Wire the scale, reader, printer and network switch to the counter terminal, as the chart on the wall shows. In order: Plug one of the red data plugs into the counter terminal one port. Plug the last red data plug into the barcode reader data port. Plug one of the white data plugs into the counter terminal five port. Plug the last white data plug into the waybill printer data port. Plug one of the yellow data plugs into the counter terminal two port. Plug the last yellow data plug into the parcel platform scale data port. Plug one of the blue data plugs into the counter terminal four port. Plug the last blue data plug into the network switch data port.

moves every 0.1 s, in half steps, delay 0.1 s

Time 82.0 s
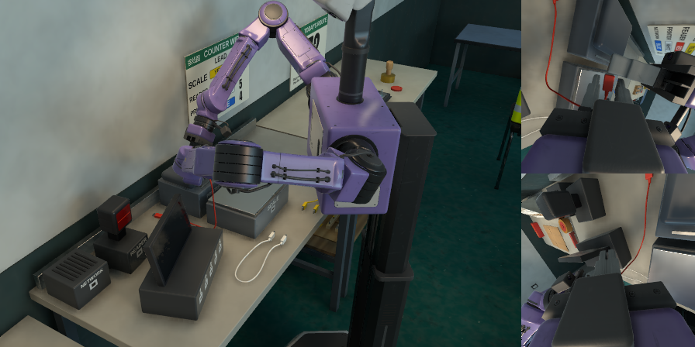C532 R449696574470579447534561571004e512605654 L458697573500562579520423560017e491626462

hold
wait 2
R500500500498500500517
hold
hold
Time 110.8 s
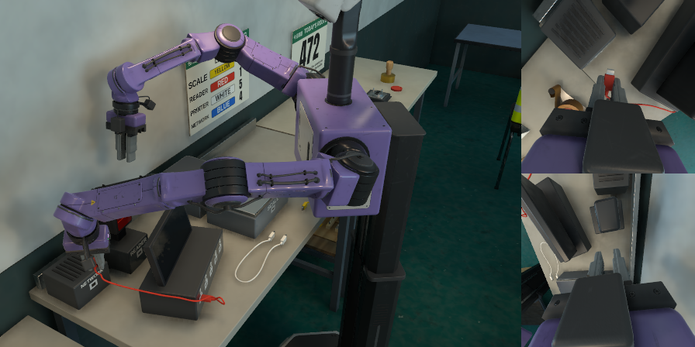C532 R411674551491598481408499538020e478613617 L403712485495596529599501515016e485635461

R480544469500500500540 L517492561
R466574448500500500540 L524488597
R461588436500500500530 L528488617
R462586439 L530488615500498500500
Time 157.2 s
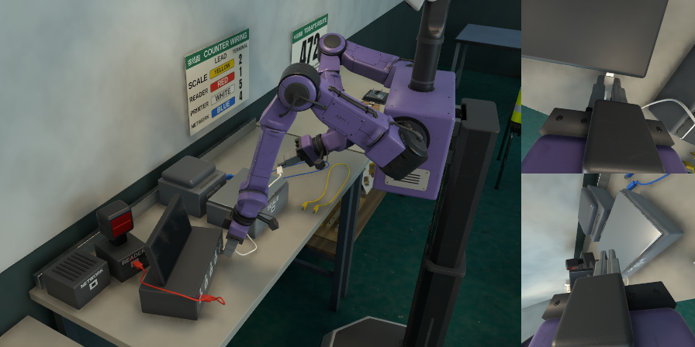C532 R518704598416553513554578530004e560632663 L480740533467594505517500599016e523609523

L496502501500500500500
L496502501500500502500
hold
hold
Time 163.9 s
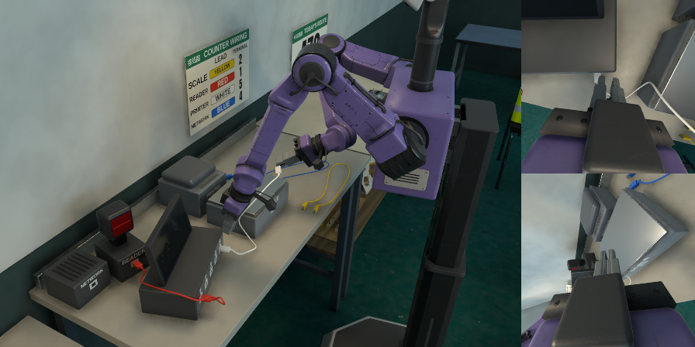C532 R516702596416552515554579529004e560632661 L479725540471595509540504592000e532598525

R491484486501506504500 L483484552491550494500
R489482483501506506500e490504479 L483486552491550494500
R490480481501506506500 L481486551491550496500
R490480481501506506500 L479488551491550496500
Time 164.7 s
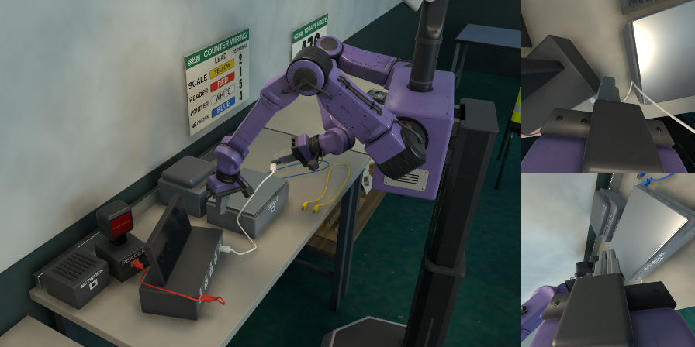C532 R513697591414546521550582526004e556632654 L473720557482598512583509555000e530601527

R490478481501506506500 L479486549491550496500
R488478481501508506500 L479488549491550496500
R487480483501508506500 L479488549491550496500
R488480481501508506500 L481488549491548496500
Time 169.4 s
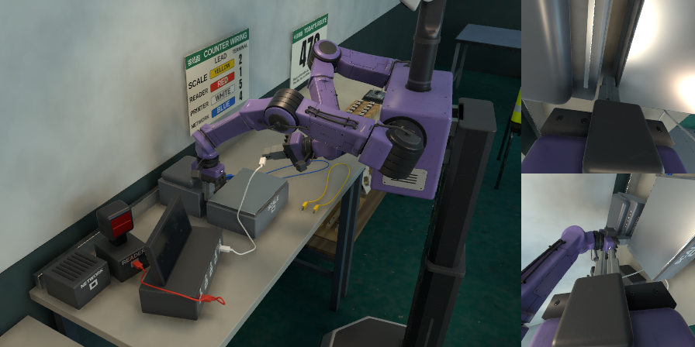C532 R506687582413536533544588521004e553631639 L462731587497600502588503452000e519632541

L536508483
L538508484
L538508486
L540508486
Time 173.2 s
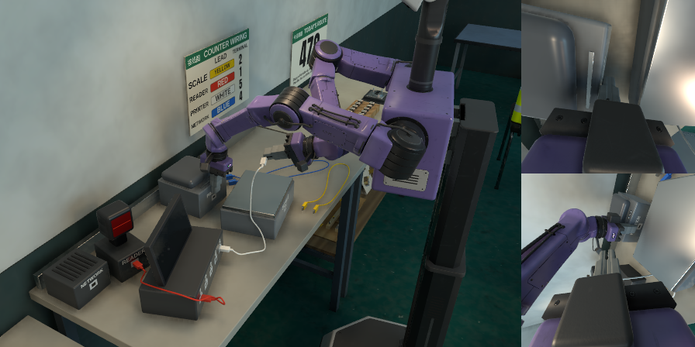C532 R506686582412535533543588521004e553631639 L466731598493600504587508451000e522634547

L479502512
L474502515
L472500516
L483488511
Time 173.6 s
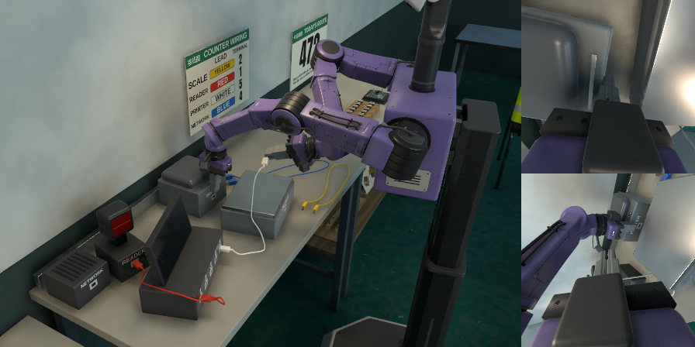C532 R507686581412535533543588521004e553631639 L465731599494600503587507451000e522638548

R495502505 L500470502
R498500502 L507440495
L509410496
L510404494
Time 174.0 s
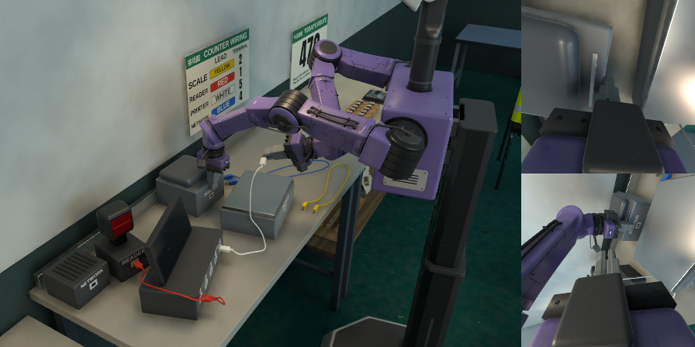C532 R506686582413536533544588521004e553631640 L463728600493600504587508451000e522634548

L507416495
L503444497
hold
hold
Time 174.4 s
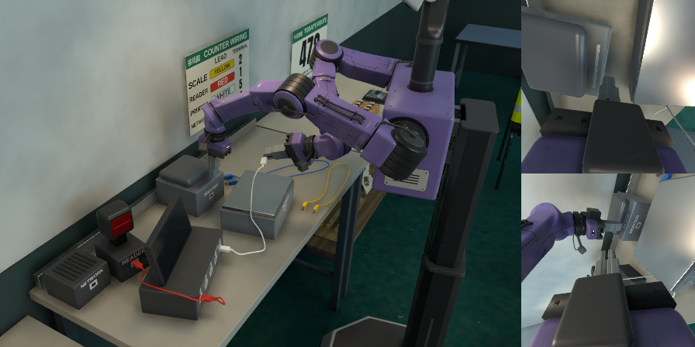C532 R507686582412535533543588521004e553631639 L465714599492600504587509451000e524624545

hold
hold
hold
R487512524499508506500 L513474495504502493532
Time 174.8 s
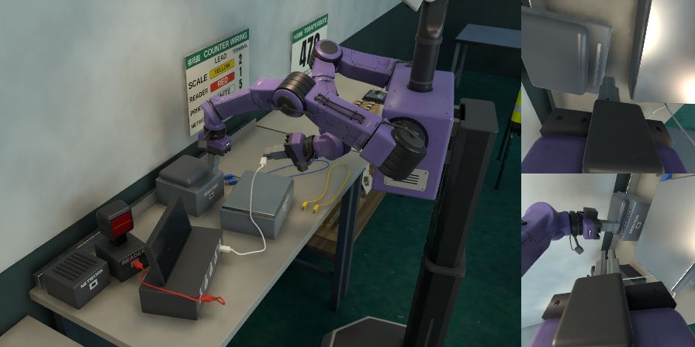C532 R506686582412535533543588521004e553631639 L465712599492600504587509451000e524623545

R473524551497516514500e498514510 L526446491510504484500
R458538581495524522500e497524516 L543416489514508472500
R451546596494530527500e496534520 L557406490518510465500
R446550607493532531500e496538511 L571414505521512461500
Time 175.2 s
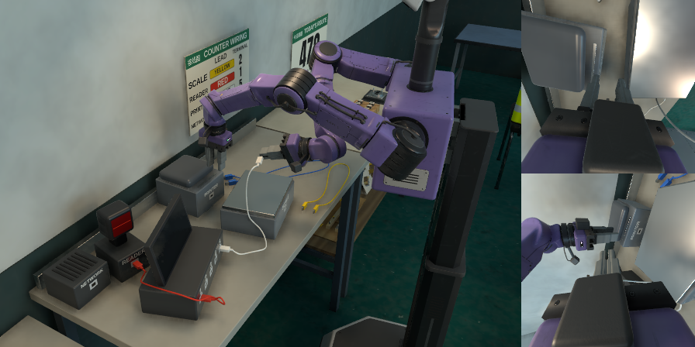C532 R503689588413531538540590517004e553632641 L468706598499600508586505450032e524619541

R446552607493534531500e496544511 L579436521521514460500
R450546598494530527500e496540507 L579464533518512463500
R460538581495524522500e498536510 L571486540515510470500
R476524554497516516500 L550498531511506480500
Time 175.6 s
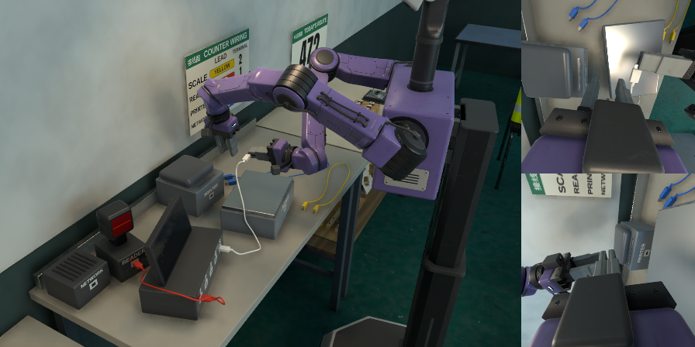C532 R494697605417518553526596508004e552639643 L479694600520596518582494444032e523615533

R490512528
hold
R500500502
hold
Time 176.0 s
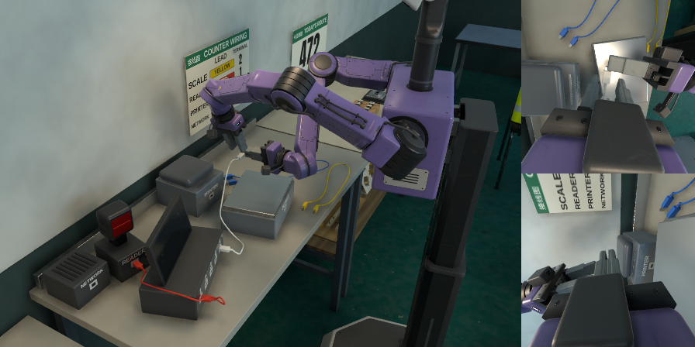C532 R491700612420514559520598505004e552642643 L486694604529593522580489441032e522616533

hold
hold
L503520503
L505540503
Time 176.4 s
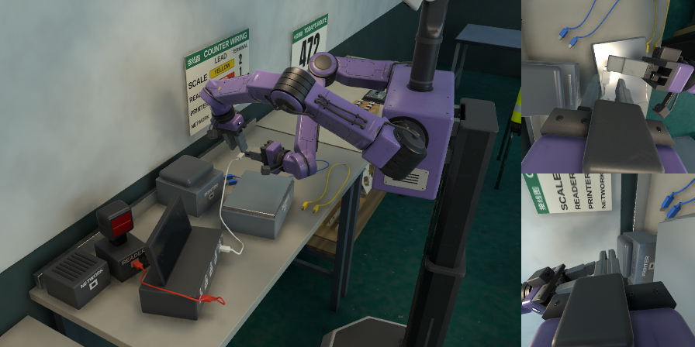C532 R491700612420514559520598505004e552642643 L486694604529593522580489441032e522616533

L507556506
L505556507
L503540505
hold
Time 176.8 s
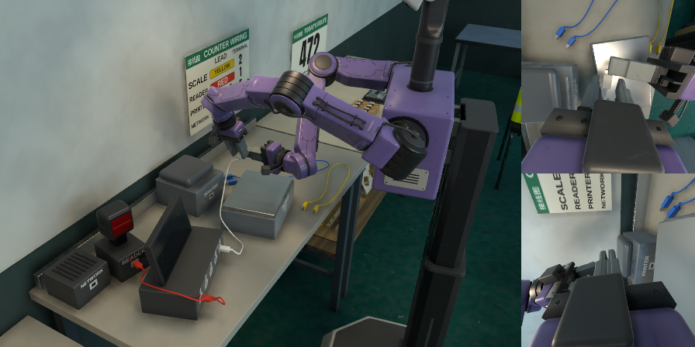C532 R491700612420514559520598505004e552642643 L487701605529593522580489441032e521619535

L502508500
hold
hold
L500500500500500500468
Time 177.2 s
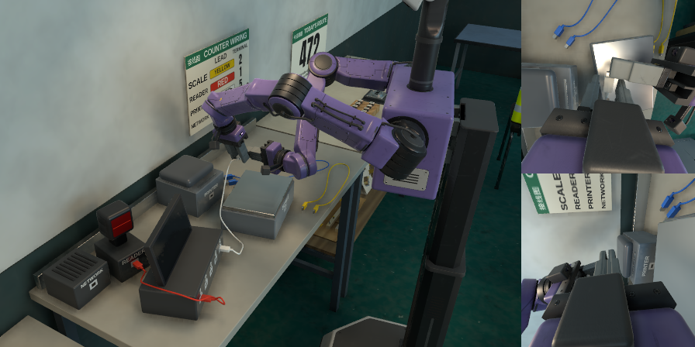C532 R491700612420514559520598505004e552642643 L487704605529593522580489441032e521620535

hold
hold
hold
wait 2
R500500500500500500517
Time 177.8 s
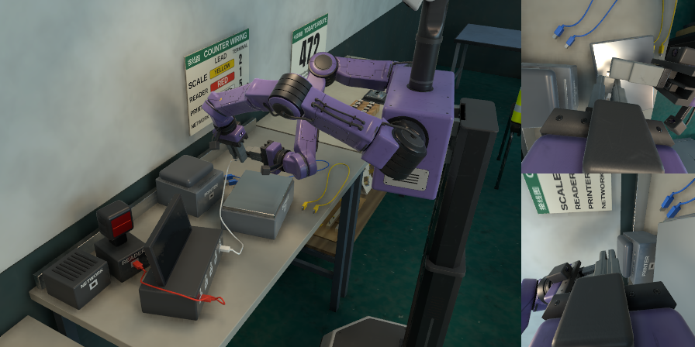C532 R491700612420514559520598505004e552642643 L487704605529593522580489441016e521620535

hold
hold
hold
R502498498
R507498495
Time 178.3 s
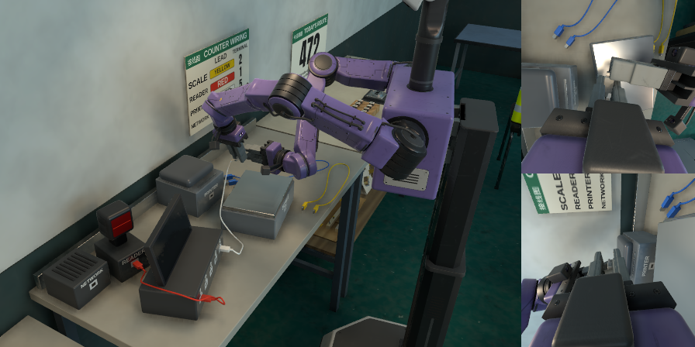C532 R491700612420514559520598505021e552642643 L487704605529593522580489441016e521620535

R510498492 L495494495498494502500
R514498491 L482484488498484502500
R517496487 L468470479496470501500
R519496486 L453460469496460501500
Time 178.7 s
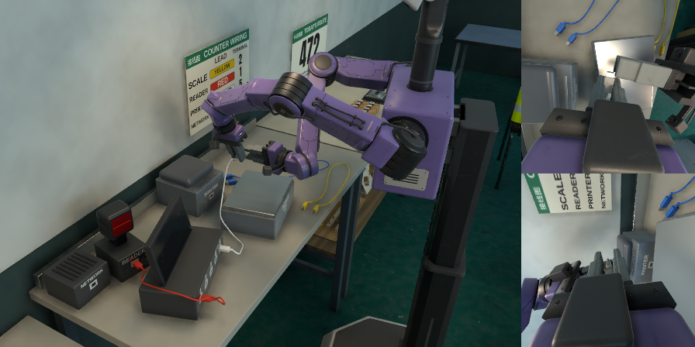C532 R492700611420514559520598505021e552642643 L485703604527594522583489445016e521619535

R522496482 L444456463496454501500
R526496483 L441452461495450503500
R530494484500500500504e499484485 L441450461493450503500
R533492491e500474482 L439448460493450503500
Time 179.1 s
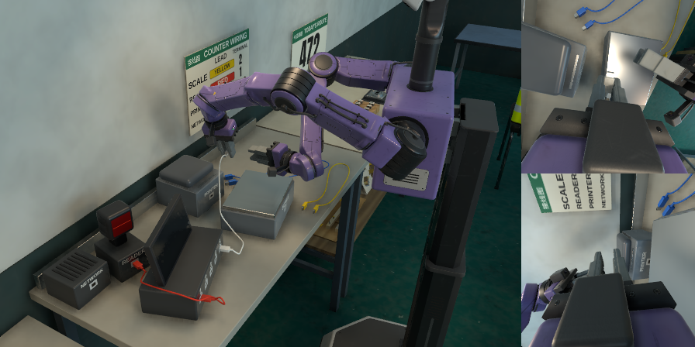C532 R496699608420514559520598504022e552641641 L477696598520594526594489468016e522615531

R534492495e501466478 L441450461494450501500
R534492501e502462480 L441450461494450501500
R531492509e504460480 L443454459493448503500
R530492515e505460485 L448458458495450503500
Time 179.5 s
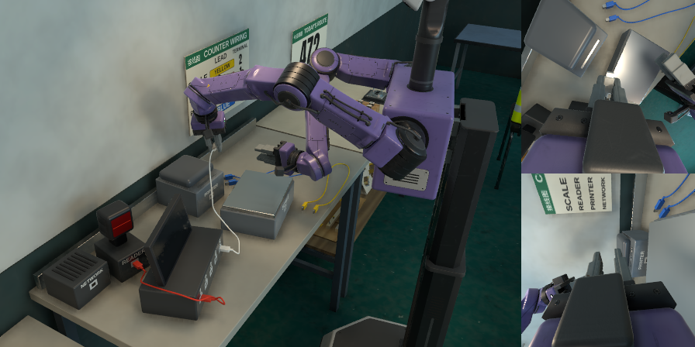C532 R502698607420514558520598504025e552637638 L467688592512595527599488496016e523611528

R528492520e507460487 L452466455495450503500
R530492523e508460490 L457474454493450503500
R529492525e508464491 L464482451493448503500
R527492526 L472490451493448503500
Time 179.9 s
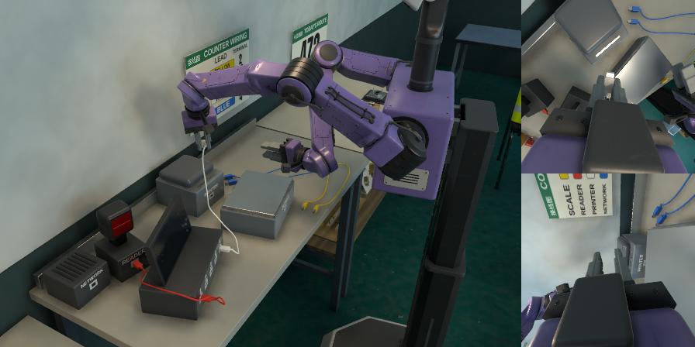C532 R506697610420514558520598505025e553630636 L460683585503596527596490525016e525608527

R525492526 L478500448493448503500
R526492524 L487510446493450503500
R526492522 L496522444494450501500
R524492524 L505534440494450501500
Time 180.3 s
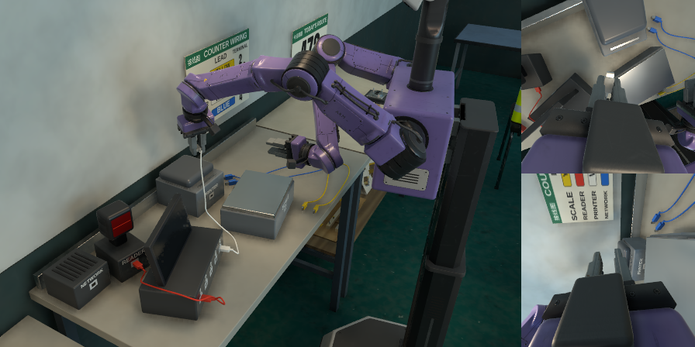C532 R510696614420514558520598504025e554626636 L456683577495597523585493552016e528603525

R524492524 L516548434493450503500
R524492524 L527562430493450503500
R524494522 L538576426493450503500
R524494520e507486506 L547588426495448503500
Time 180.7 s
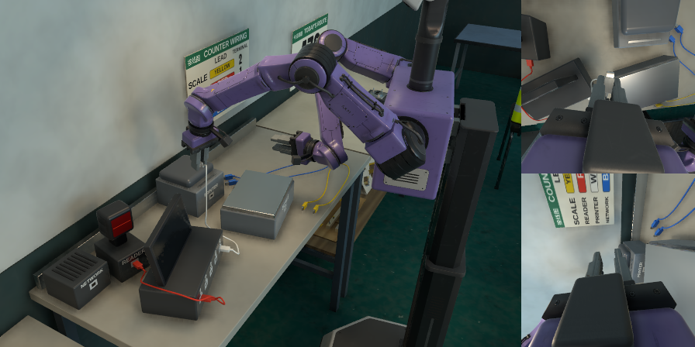C532 R514695618420514558520598504025e555622637 L459691567488598517568495574016e531599525

R521496517e505488503 L553594426493448503500
R517496514e507484495 L555598426494448501500
R514496511e507480487 L552590431494454501500
R512496511e508476481 L546580440496460501500
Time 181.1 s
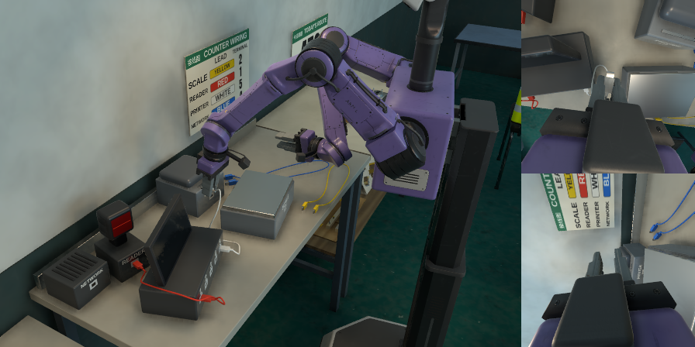C532 R518694621420514559520598504025e556620638 L467706555483598510544499590016e535596527

R511498506e506482483 L534560456496470501500
Re503490488 L520536474
R503500503
hold
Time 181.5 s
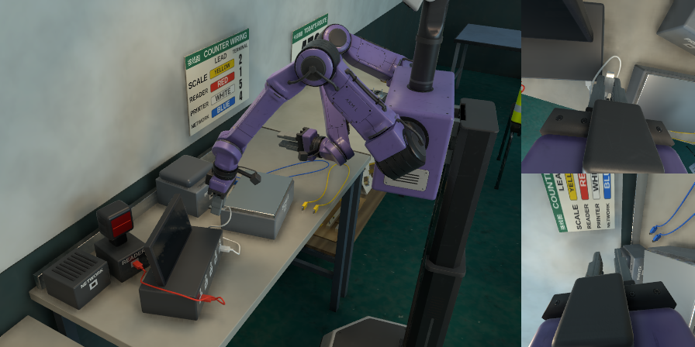C532 R519693622420514559520598505025e557617635 L472715548481598505529501596016e534597531

hold
hold
B500500499
B500500489
R500500500 B500500472
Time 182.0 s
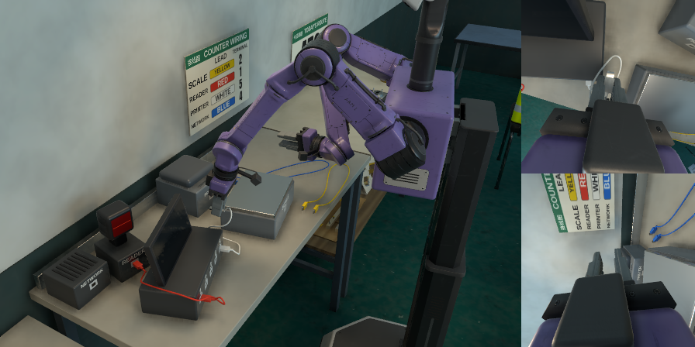C532 R519693622420514559520598505025e557617635 L472716548481598505529501596016e534598531

B500500454
R501500506 L501498506 B500500443
R503500507 B500500441
B500500447
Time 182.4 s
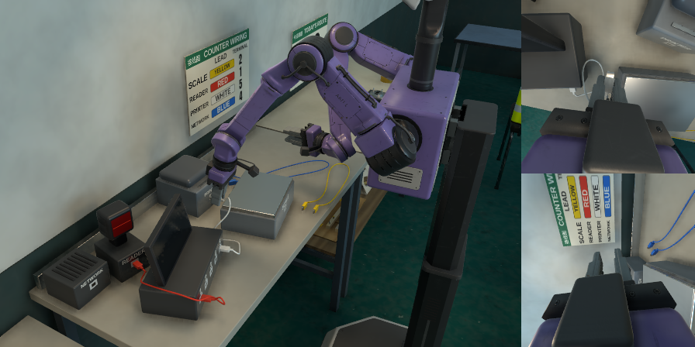C532 R526693633428514568521598502025e566617642 L471716565482598507539501592016e531598541

B500500462
B500500481
L499500494
R497500495
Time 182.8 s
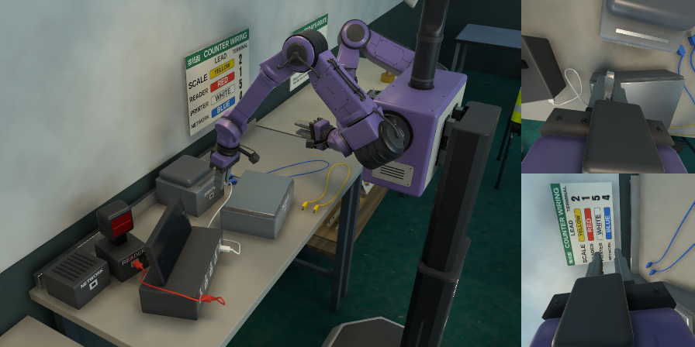C532 R535693644436514575521598500025e575616648 L472715583483598509550501587016e529598552

hold
L500500500
hold
hold
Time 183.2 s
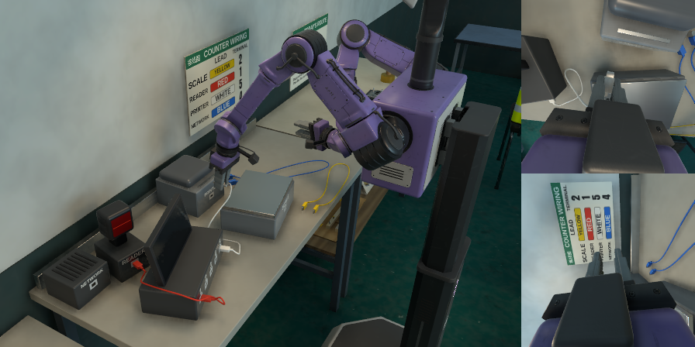C532 R535693643436514575521598500025e575617648 L472716582483598509550501587016e529597552

hold
L484522501
L468546505500498500500
L459566512
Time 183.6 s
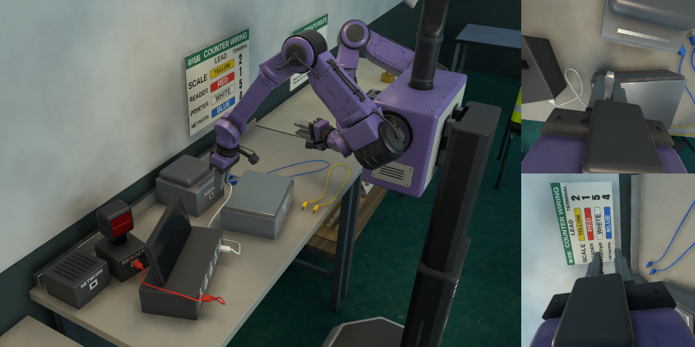C532 R535693643436514575521598500025e575617648 L471717582483598509550501587016e526600552

L460572516
L470554514
hold
L495508503502500502500
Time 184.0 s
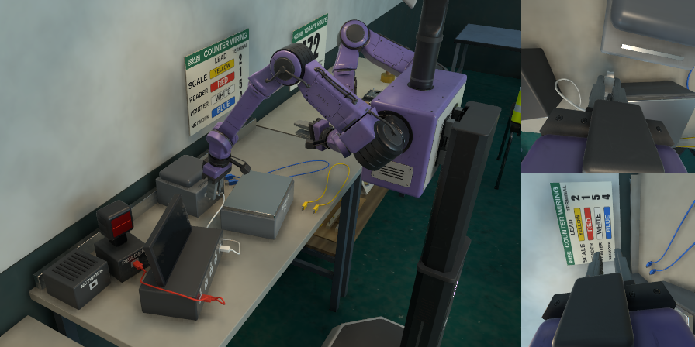C532 R534694644436514575521598500025e575617648 L465727584483598508549501587016e521608555

hold
hold
hold
L508516518
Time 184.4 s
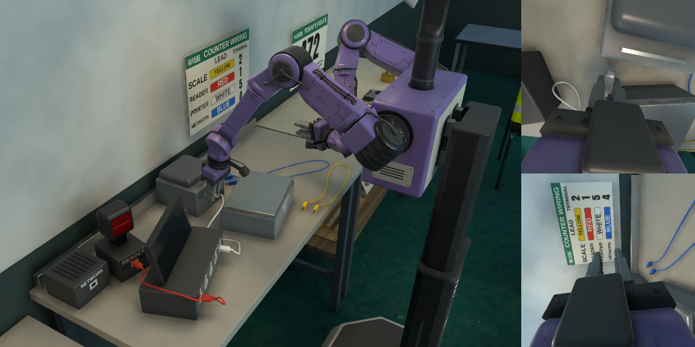C532 R535693644436514575521598500025e575617648 L465728584482598509549501587016e521609555

L517534536
L526552559
L529562572
L521558566502498500500
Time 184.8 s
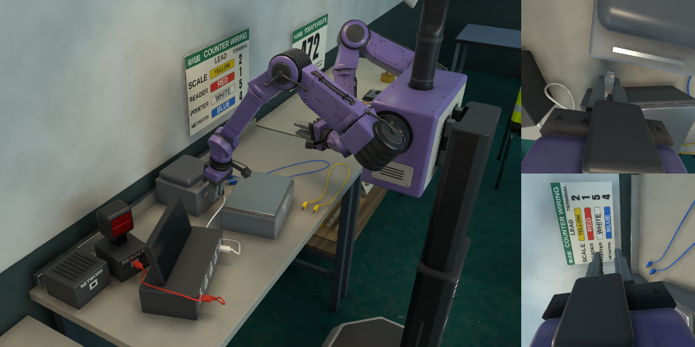C532 R535693643436514575521598500025e575617648 L467732589483598509549501587016e521612559

L511548552
L503528531
L501514515
hold
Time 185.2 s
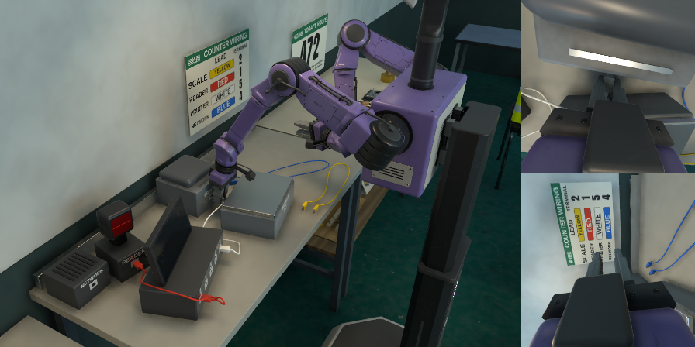C532 R535694644436514575521598500025e575617648 L469740598483598509548500588016e522620565

hold
hold
hold
hold
hold
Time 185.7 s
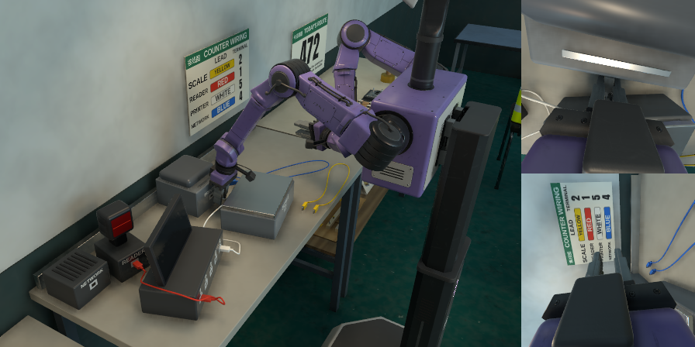C532 R535694644436514575521598500025e575617648 L469741599482598509548500588016e521620566

hold
L500500500
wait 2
L498500500
L496500501
L491498504
L489498506
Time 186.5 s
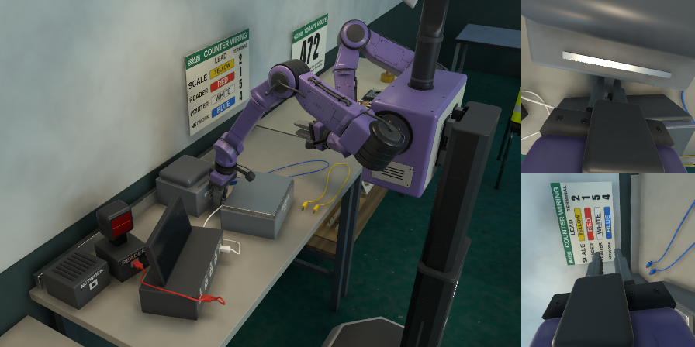C532 R535693644436514575521598500025e575617648 L469741599482598509548500588016e521621566

L486498507
L486498507
L486498507
L484498509
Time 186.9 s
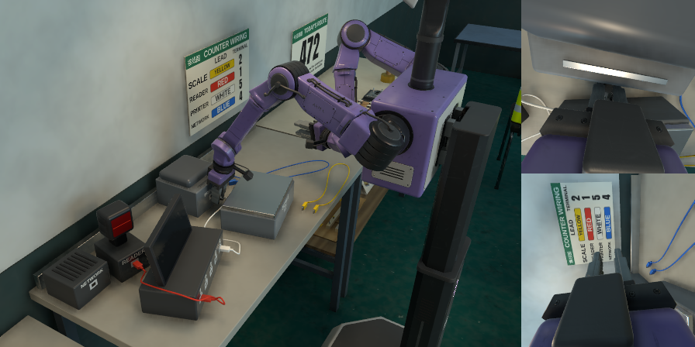C532 R535693644436514575521598500025e575617648 L467741600483598509548500588016e521622566

L481498510500500502500
L479498512
hold
L484498509
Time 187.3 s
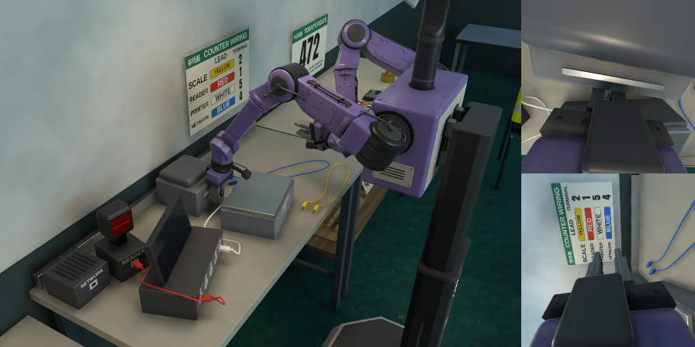C532 R535693643436514575521598500025e575617648 L466741601483598508549501587016e520623566

hold
hold
hold
R495500503 L498502502500500500500
hold
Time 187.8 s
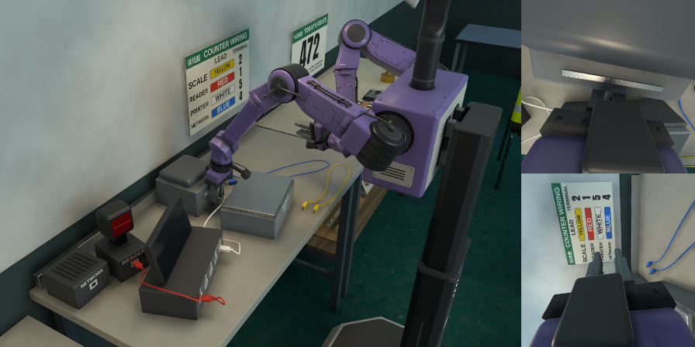C532 R535693643436514575521598500025e575617648 L466741601484598508549501587016e520624566

hold
hold
R500498500 L500500500
hold
hold
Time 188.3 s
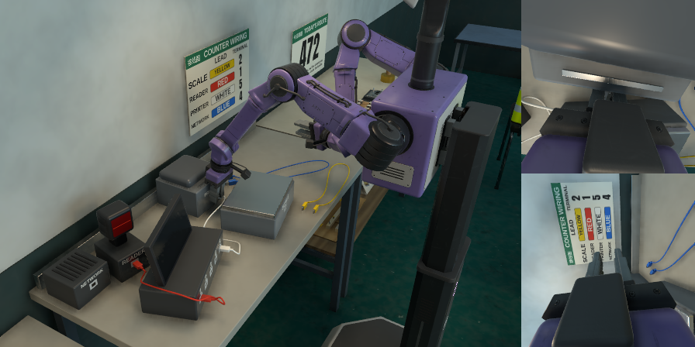C532 R535693644436514575521598500025e575616648 L466741601483598508549501587016e520623566

hold
L500500502500500500514
hold
hold
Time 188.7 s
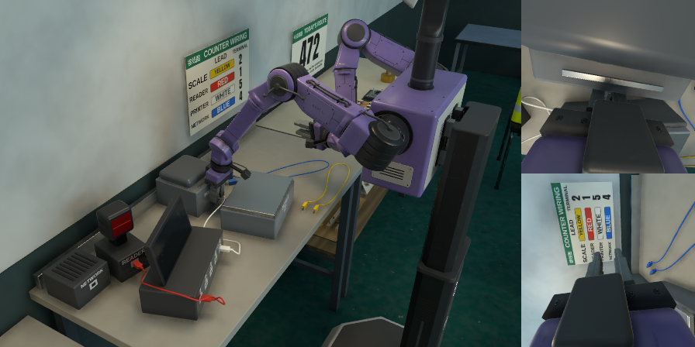C532 R535693644436514575521598500025e575616648 L466741601484598508549501587016e520623566

L500500500
R500500500500500500494
R498500500497504503500 L498492500
R496502499490512508500 L496480501
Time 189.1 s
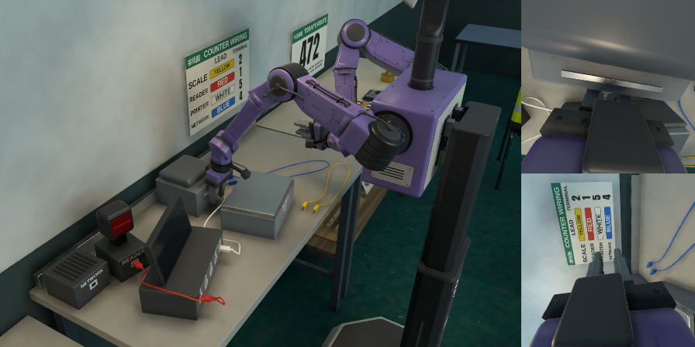C532 R535693644436514575521598500019e575616648 L466741601484598508549501587030e521623566

R495506497483520513500 L500462498500500500505
R493506494478528516500 L510448494
R493508492473532519500 L518438492
R493506494473534521500 L527436487500500500497
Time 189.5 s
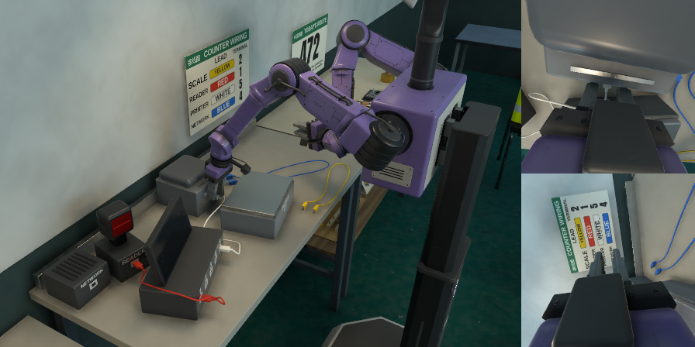C532 R533694643444517581513598489019e574616645 L466735600483598508549501587035e522620565

R493508494471534522500e494506489 L530432486
R491508494471534522500e495506493 L530430486
R491510492471536522500e495506495 L526432483506498501500
R491508492471536520500 L522440482512494503500
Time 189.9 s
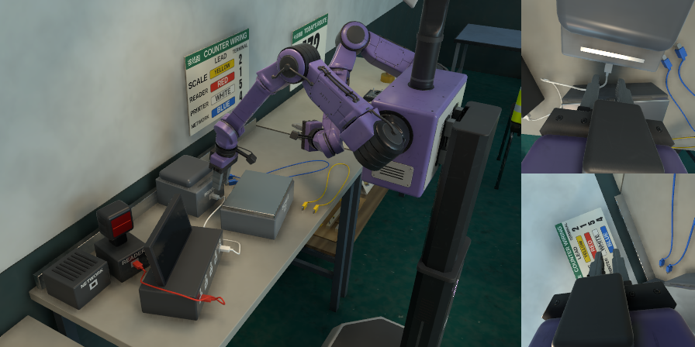C532 R532695642457524587497596472019e573617643 L471724598483598509549501587032e526609563

R490508490473534521500 L518452481520492504500
R490508490473534521500 L514464483523490505500
R488508487473534521500 L509474486525490506500
R488508487471534522500 L509480488523492505500
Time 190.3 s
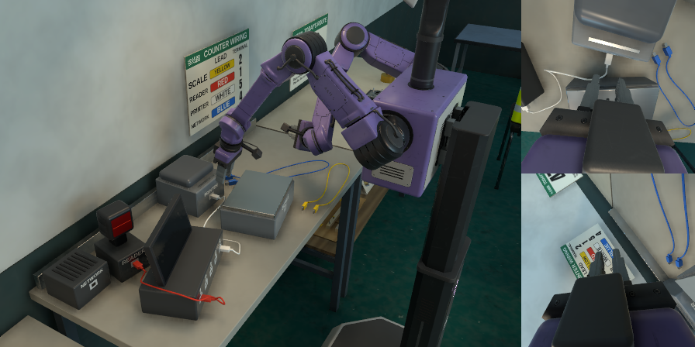C532 R531696641472533590479589460019e573617642 L473716595480596518545493589032e529600556

R490510490471534522500 L508484490523492505500
R490510490471534522500e500506510 L506484489525492506500
R490510490471534520500e499508512 L506486489525490507500
R490508488471534520500e499508512 L504488489525490507500
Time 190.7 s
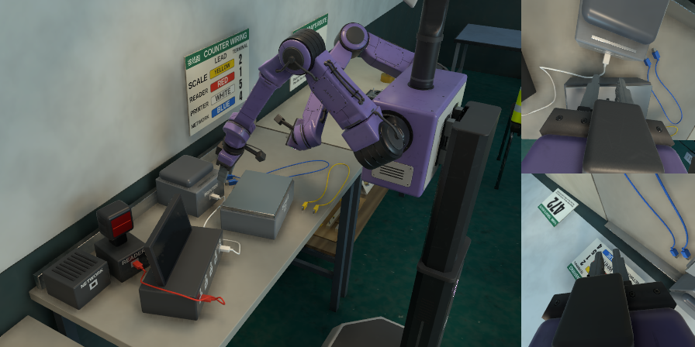C532 R529698639484545588461579452019e573618642 L475713594476592530541482589032e527596546

R488508487471536520500e501506513 L504488489525490507500
R488508487473536523500 L504490489525490506500
R488510487473536523500 L503490488525492506500
R489508485473534523500 L502490490525492506500
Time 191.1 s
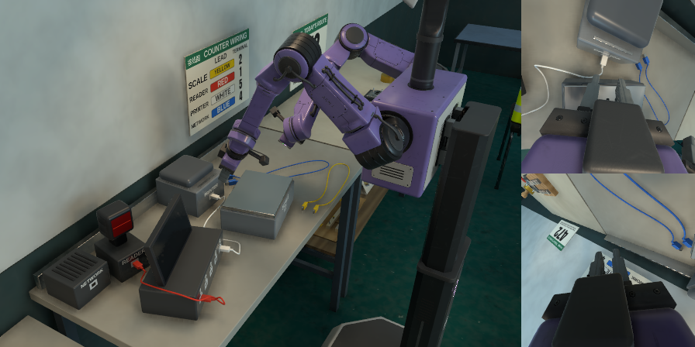C532 R527699637495557582442565451019e573619644 L475711592470586541537471588032e523596534

R487508485471534520500 L502492490525492507500
R487508485471534520500 L502492490525490507500
R487510485471534520500 L502492490525490507500
R487510485471534522500e503508523 L502492490525490507500
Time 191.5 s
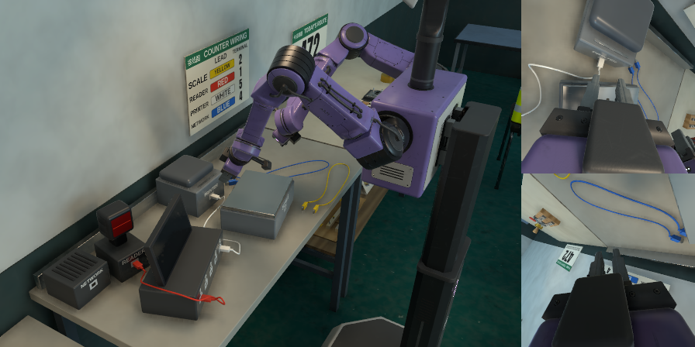C532 R525700635502569572426550455019e573619645 L476710590465579551534460585032e519599520

R485508484471534522500e505506526 L502492490523490507500
R483508484473536523500e506508528 L501492488525490507500
R485508484473536521500 L502492490525492506500
R485508484473534521500 L500494490525492506500
